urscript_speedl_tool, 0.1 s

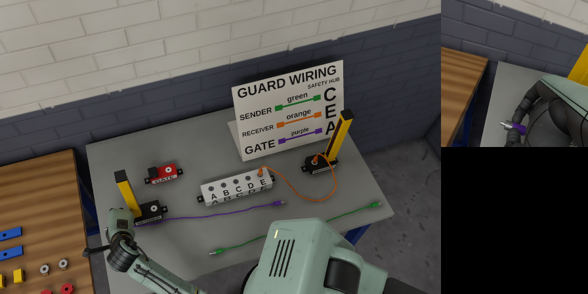R -373 1337 512, -34 93 14, 2 -14 99, 1, tips 23 40 128, 25 68 131, 8 54 76, -14 51 68. Base. Camera 1376, -1 85 53, 100 1 0

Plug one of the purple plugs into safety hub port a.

speedl(in_tool([-0.013, -0.061, -0.207, -0.32, -0.10, -0.47]), a=5)
rq_move(255)
set_thumb([0.000, 0.000, 0.000])
set_index([0.000, 0.000, 0.000])
set_middle([0.000, 0.000, 0.000])
set_ring([0.000, 0.000, 0.000])
set_base([0.000, 0.000, 0.00])
